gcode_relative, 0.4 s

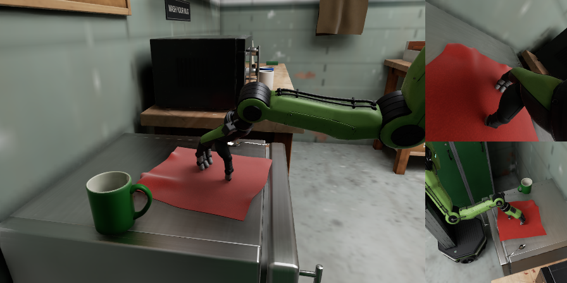R 509 -353 15, -1 -3 -100, 84 -54 1, 70, tips 14 4 124, 21 89 125, 4 89 125, -13 90 122. Camera 389 282 354, 18 -91 -37, -98 -19 -2

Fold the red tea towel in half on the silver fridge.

G91 G1 X-20.6 Y2.9 Z0.9 A-1.0 B0.7 C1.3 S72.0
